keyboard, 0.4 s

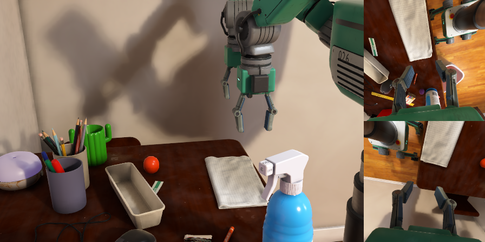R 148 335 1110, 0 100 0, -100 0 -8, 50. L 152 335 863, 1 100 0, 100 -1 8, 50. Base. Camera 515, -1 35 94, 100 3 0

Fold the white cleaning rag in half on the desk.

esc
